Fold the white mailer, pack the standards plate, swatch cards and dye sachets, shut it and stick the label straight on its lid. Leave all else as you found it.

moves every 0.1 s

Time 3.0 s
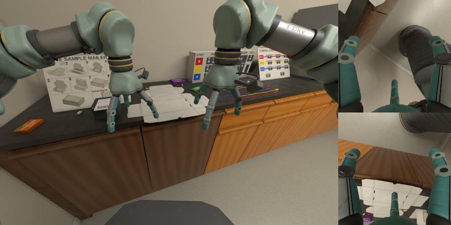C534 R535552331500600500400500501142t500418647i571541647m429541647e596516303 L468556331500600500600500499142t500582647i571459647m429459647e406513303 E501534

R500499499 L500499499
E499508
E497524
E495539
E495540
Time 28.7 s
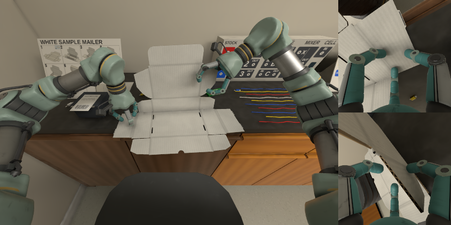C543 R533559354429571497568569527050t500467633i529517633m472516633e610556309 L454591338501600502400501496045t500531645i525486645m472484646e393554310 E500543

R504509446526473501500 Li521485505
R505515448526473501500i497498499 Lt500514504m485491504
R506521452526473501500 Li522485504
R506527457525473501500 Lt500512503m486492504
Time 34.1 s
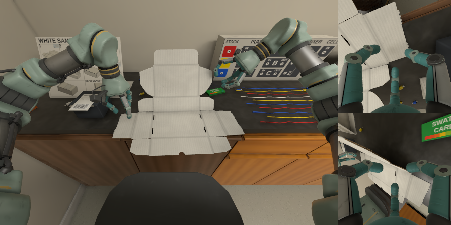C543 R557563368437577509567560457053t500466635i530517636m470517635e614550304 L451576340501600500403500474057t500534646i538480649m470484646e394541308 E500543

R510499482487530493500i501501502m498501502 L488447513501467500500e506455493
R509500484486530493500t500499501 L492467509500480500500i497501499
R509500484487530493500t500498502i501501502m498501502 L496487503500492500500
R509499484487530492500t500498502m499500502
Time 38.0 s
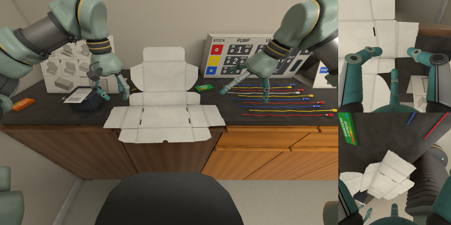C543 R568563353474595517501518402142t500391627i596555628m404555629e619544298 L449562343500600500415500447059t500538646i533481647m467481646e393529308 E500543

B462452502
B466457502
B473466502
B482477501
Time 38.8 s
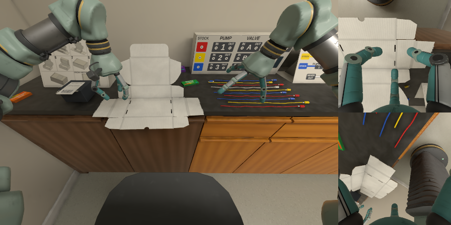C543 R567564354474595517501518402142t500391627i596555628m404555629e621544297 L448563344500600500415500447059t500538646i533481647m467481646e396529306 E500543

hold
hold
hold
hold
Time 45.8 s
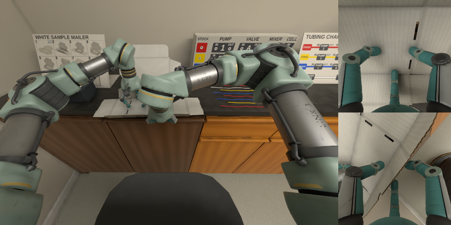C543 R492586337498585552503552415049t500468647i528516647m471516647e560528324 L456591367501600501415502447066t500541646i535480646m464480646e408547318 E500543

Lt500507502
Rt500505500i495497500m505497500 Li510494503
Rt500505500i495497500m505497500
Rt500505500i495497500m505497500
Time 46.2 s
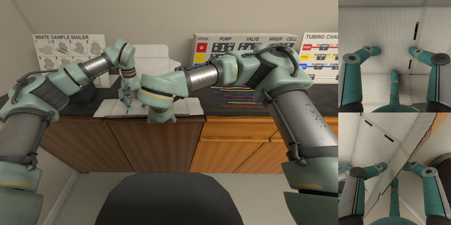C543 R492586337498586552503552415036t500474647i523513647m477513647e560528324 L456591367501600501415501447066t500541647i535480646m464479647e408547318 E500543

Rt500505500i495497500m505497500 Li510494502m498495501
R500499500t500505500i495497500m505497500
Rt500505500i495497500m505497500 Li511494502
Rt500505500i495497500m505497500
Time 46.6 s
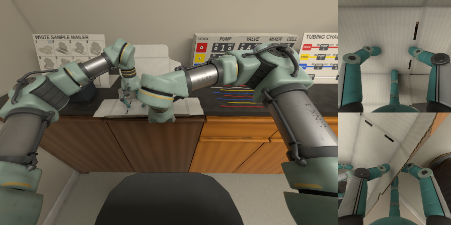C543 R492586337498586552503552415021t500481647i516509647m484509647e560528324 L456591367501600501415501447066t500541647i535480646m464479647e408547318 E500543

Rt500505500i495497500m505497500
Rt500505500i495497500m506497500 Lt500507501
Rt500505500i495497500m506497500
Rt500505500i495497500m506497500
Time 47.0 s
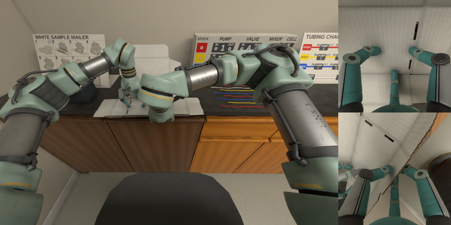C543 R492586337498585552503552415009t500487647i510506647m490506647e560528324 L456591367501600501415501447066t500541646i535480646m464479647e408547318 E500543

Rt500501499i495497499m506496499 Lt500506501i511493502
Ri494497499m506496499 Li512493502m497495501
Rt500507497i492495495m508495495
Rt500519490i479488484m521488483
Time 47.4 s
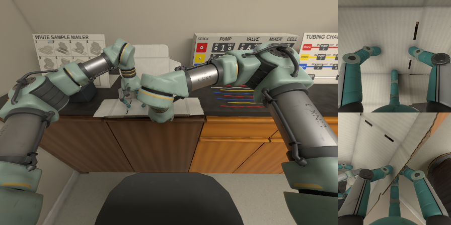C543 R492586337498586552503552415002t500487646i507504647m494504647e561528324 L456591367501600501415501447066t500541646i535480646m464479647e408547318 E500543

Rt500528482i469482470m532482469 Lm497496501
Rt500530479i467481466m534481465
Rm533481466
Ri468481467
Li513493502
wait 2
L499494499499500501500
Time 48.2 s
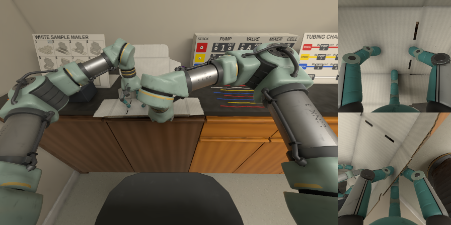C543 R492586337498585552503552415000t500491645i505503645m495503646e561528324 L456591367501600501415501447066t500541646i535480646m465479647e408547318 E500543

R502499499 L500475499t500505501i513492502
R509499499500501500500 L509471499t500503501
R518499498 L519477498t500497500i496502499m501502500
R525500496i468481468 L527492497t500496499i490506498m502504499
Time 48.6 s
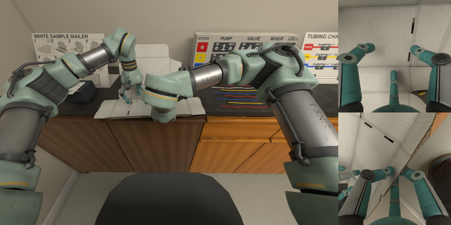C543 R494586336499585552503552415000t500491645i505503645m495503646e563527322 L459584366500600500415500447080t500545648i546473648m462476648e412541317 E500543

R528500497500501500500 L529498499501502500500t500496499i490506498
R527499498500502500500 L529499501
R526499499 L528500501500502500500i497502500
R525499499 L528500500
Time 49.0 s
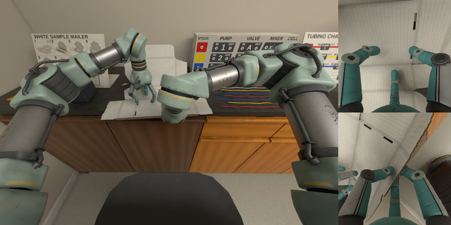C543 R503586336499585552501552415000t500491645i505503645m496504646e572528321 L468584367500600501414501448068t500542647i537479646m464479647e418541320 E500543

R525499499500501500500 L528500499500501500500
R525500498500502500500 L528499499
R524500499 L526498500500501500500
R517500499 L518498500500501500500
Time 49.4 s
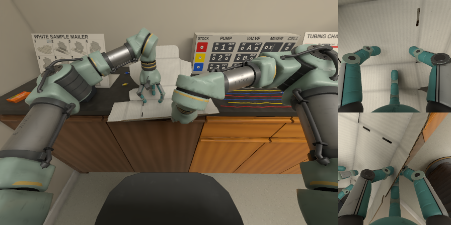C543 R513586336500585552500552415000t500491645i505503645m496504645e580528319 L479584367500600500414500449067t500542647i536479647m464479647e427541322 E500543

hold
hold
hold
R500500497500503500500
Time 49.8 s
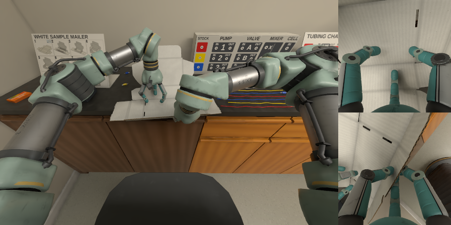C543 R514586336500585552500552415000t500491645i505503645m496504645e583528318 L480584367500600500414500450067t500542647i536479647m464479647e429540323 E500543

R501501496500506500500
R502501494500508500500
R502501494500508500500
hold
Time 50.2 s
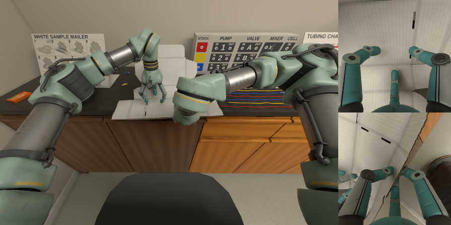C543 R515587334505585552492553415000t500491645i505503645m496504645e580527319 L480584367500600500414500450067t500542647i536479647m464479647e429540323 E500543

hold
hold
hold
R500500497 L500498496 B502500500
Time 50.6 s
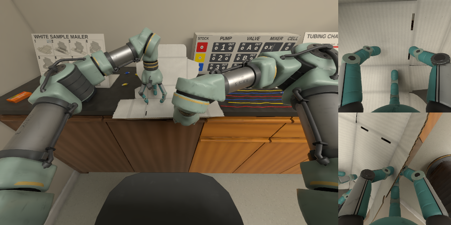C543 R515587334505585552491553415000t500491645i505503645m496504645e580527319 L480584367500600500414500450067t500542647i536479647m464479647e429540323 E500543

R500500493 L500498493 B505500500
R500500489 L500499490 B509500500
R500500487499501500500 L500500488 B512500500
R500499485 L500500485 B514500500
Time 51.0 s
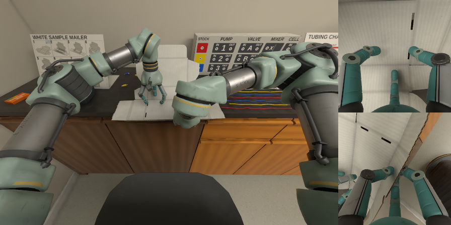C543 R515587331505585552491552415000t500491645i505503645m496504645e579527319 L480584364500600500414500450067t500542647i536479647m464479647e427541322 E500543

R500500484 L500499483 B514500500
R500499484 L500499483e493507499 B513500500
R500499485 L500498484 B512500500
R500499488 L500498487 B510500500
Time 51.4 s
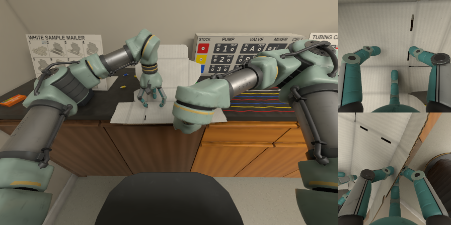C543 R515587326506585552491552415000t500491645i505503645m496504645e577526319 L480584359500600500414500450067t500542647i536479647m464479647e424542322 E500543

R500499491 L500498491 B506500500
L500499495
hold
hold
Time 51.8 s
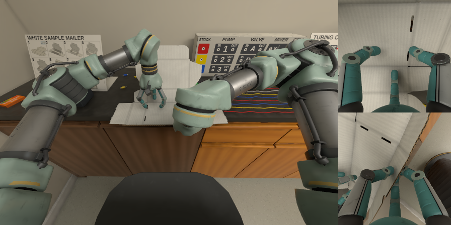C543 R515587324506585552491552415000t500491645i505503645m496504645e576526319 L480584357500600500414500450067t500542647i536479647m464479647e423543322 E500543

hold
hold
R500499500 L499514498
L498527496
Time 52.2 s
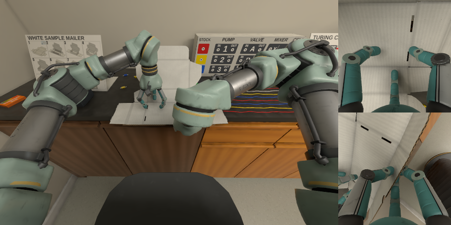C543 R515587324506585552491552415000t500491645i505503645m496504645e576526320 L480586357500600500414500450067t500542647i536479647m464479647e423543322 E500543

R500499499 L498533495
Rt500521487i474485478m526484477 L499526497
Rt500508496i490494494m510494494 L500516498
Rt500499500i501500500m499500500
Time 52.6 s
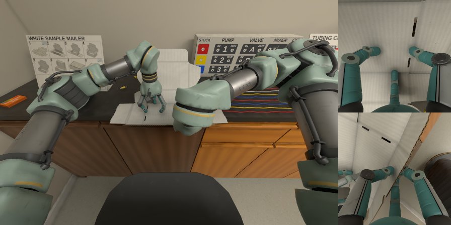C543 R515586325506585552491552415000t500491645i506504646m496504646e576526320 L479591357501600501414501450067t500541646i535479646m463479646e421549323 E500543

Rt500498500i501501500m498501500 Lm501501501
Rt500497499i502501499m497501499 Li499501501
Rt500497499i503501499m497501499 Lt500494500i493504500m508504500
Rt500491501i508504500m490504500 Lt500489499i487508498m513507498
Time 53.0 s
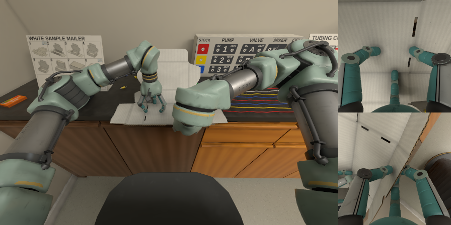C543 R515587325506585552491552415007t500486645i509506645m492507645e576526320 L480591358500600501414501450067t500542646i535480646m463479646e421548323 E500543

Rm488505501 Lt500487497i484509496m517509496
Rt500496501i506503501m492503501 Lt500487498i485509497
Rt500500501m497501501 Lt500492499i496502499m505503499
Rt500496500i506503500m496502500 Lt500497501i505497502m496498502
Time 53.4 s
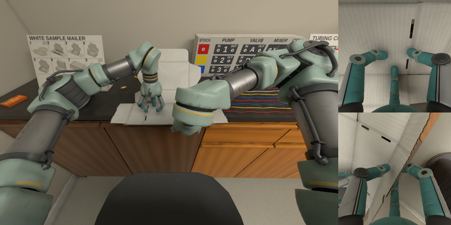C543 R515587325506585552491552415022t500480646i516509646m483510647e577526321 L479592357498600499414498450042t500537644i521488643m478487643e423548323 E500543

Rt500489500i511506500m491505500 Lt500499502i508495503m492496503
Rt500490500 Lt500500502i509495503m491495503
Lt500500502i510494503m491494503
Lt500500501m491494503
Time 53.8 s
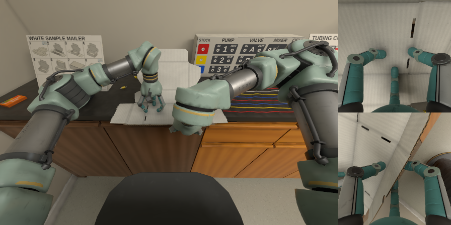C543 R515587325506585552491552415043t500470646i525514646m475515647e576526321 L479591357498600500414498450048t500539645i525486643m475486643e422548323 E500543

Lt500500501i509495503
Rt500498500i502501500m498501500 Lt500501501i508495503m492495503
Rm498501500
R501496498t500498500 Li508495503m492495503
R502481488
R505464478t500497500i502501500m498501500 Li509494503
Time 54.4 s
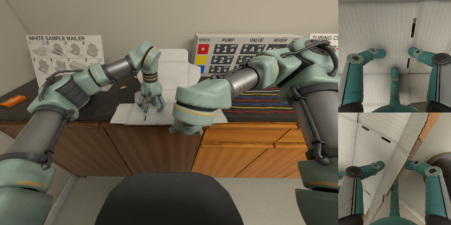C543 R515585324506586552491552415048t500468647i528516646m472516647e576525320 L479591357499600500414499450050t500540645i526486644m474486644e422548323 E500543

R516452480499501502500t500498500m498501500 Lm492494503
R529452490497502505500t500498500i502502500m497501500
R536464503493504511500m498501500
R536477510489506517500t500498500i502501500
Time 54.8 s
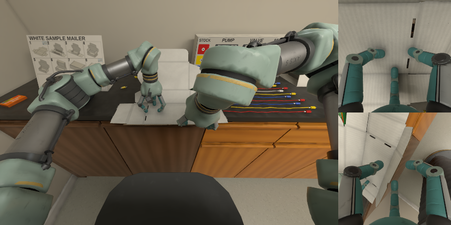C543 R522571319503586550488550414053t500466647i530517646m470517647e589517313 L479591357499600500414500450051t500539645i527484644m474485644e422548323 E500543

R532490514486507520500t500499500 L502514500
R528494516486508521500t500499500m499501500
R527497516486508521500
R526496515487508521500
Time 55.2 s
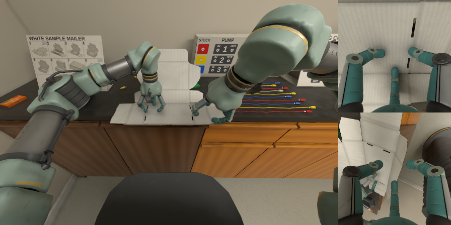C543 R532566324483592534468528409056t500464647i531518646m469518647e610531305 L479591357499600500414499450051t500540645i527485644m473485644e422548323 E500543

R527496515487508522500
R526496514487508522500t500499500i501501500m499500500
R526497516486508521500
R525499518486509521500t500499500
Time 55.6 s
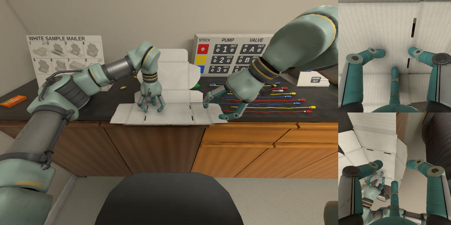C543 R541565329461590521455502411057t500463647i532518646m468518647e623544296 L479591357499600500414499450051t500540645i527485644m473485644e422548323 E500543

R524500523486509521500
R522502528486510522500
R518507536486511521500
R515512545485513521500
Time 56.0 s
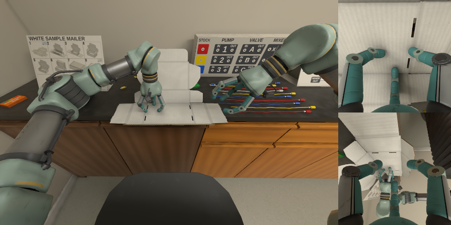C543 R548565338441580512448474418058t500463647i532519646m468518647e628553290 L479591358499600500414499450051t500540645i527485644m473485644e422548323 E500543

R512516553485514521500
R509518559484515521500
R505520561485514520500
R501521560487512519500
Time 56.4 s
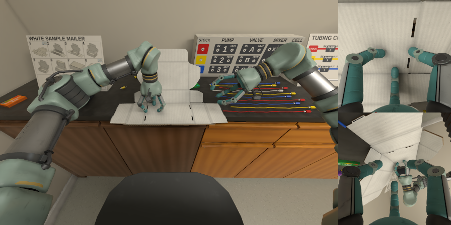C543 R551570355426566509446449433058t500463647i532519646m468518647e624562295 L479591357499600500414499450051t500540645i527485644m473485644e422548323 E500543

R493524557492508517500
R487525551496505514500
R487519534499502508500
R493508516500501504500
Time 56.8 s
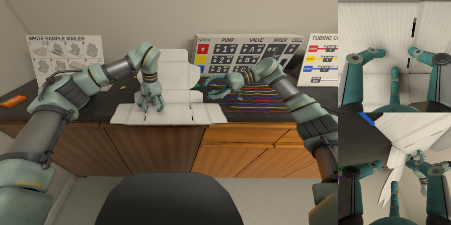C543 R549578374415551510453432444058t500463647i532519646m468518647e614569304 L479591357499600500414499450052t500540645i527485644m473485644e422548323 E500543

R498501503
hold
hold
R481504498
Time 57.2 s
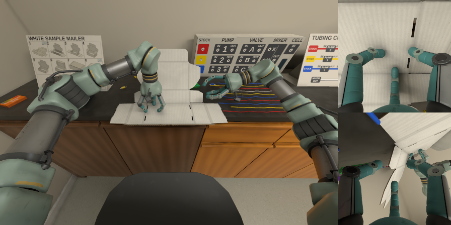C543 R548579376414549510454431444058t500463647i532519646m468518647e614570304 L479591357499600500414499450052t500540645i527485644m473485644e422548323 E500543

R464507494
R459502482
R469491470
R477482462
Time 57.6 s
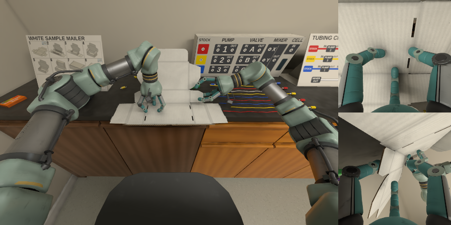C543 R538580373414550511454431444058t500463647i532519646m468518647e614573303 L479591357499600500414499450052t500540645i527485644m473485644e422548323 E500543

R475481462
R466487471
R458493483
R455502497t500502500
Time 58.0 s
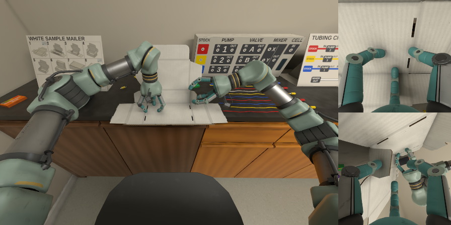C543 R526575360414550511453431444059t500462647i532519646m468518647e615574302 L479591357499600500414499450052t500540645i527485644m473485644e421548323 E500543

R457508508
R465513516
R475514517t500501500
R487510512
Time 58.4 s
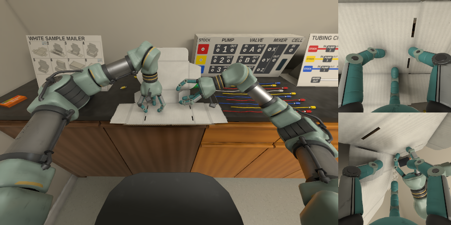C543 R513578364414550510454431444057t500464647i532519646m468518647e606576308 L479591357499600500414499450052t500540645i527485644m473485644e422548323 E500543

hold
hold
Rt500499500
hold
R502498499t500498500
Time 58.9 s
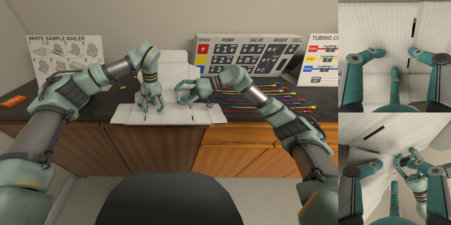C543 R512580365414549511454431444057t500464646i532519646m468518647e605577309 L479591357499600500414499450052t500540645i527485644m473485644e422548323 E500543

R515490491
R531481484
R547480484
R555484491
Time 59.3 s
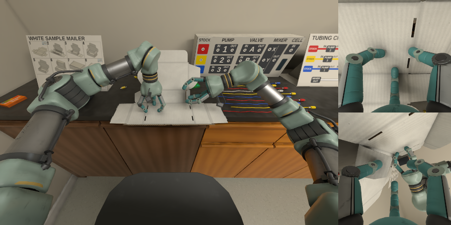C543 R523574361414549511453431444058t500463647i532519646m468518647e612574304 L479591357499600500414499450052t500540645i527485644m473485644e422548323 E500543

R559490497
R557493497497500500500
R542499484486506501500
R525506469472512501500
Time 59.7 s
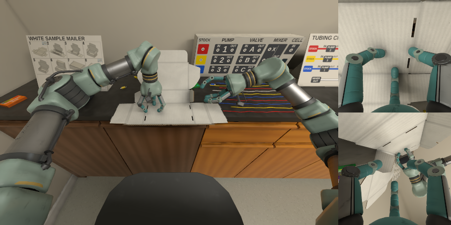C543 R541573358414550510452426453058t500463647i532519646m468518647e622571296 L479591357499600500414499450052t500540645i527485644m473485644e421548323 E500543

R512510457462517502500
R510511455459518502500
R510510455459519502500
R510510455458518502500
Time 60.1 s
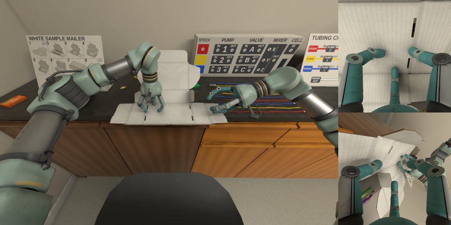C543 R546577342414551504449414504058t500463647i532519646m468518647e630571285 L479591357499600500414499450052t500540645i527485644m473485644e422548323 E500543

R510510455458519502500
R510509458460517502500
R507506471473512502500
R503502486486506501500
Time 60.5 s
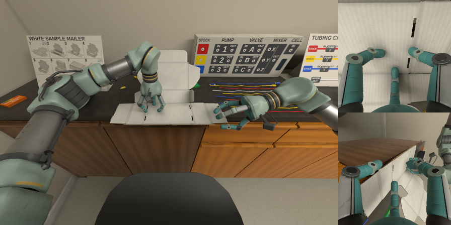C543 R549580329414550499456425548058t500463647i532519646m468518647e637569273 L479591358499600501414499450052t500540645i527485644m473485644e421548323 E500543

hold
hold
hold
hold
R482503502
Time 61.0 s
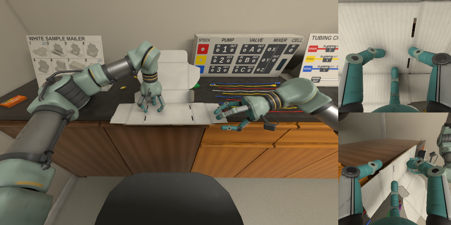C543 R549580329414550499456425550058t500463647i532519646m468518647e637569272 L479591358499600500414499450052t500540645i527485644m473485644e422548323 E500543

R465505505500499500500
R459499515
R467488527
R474480535
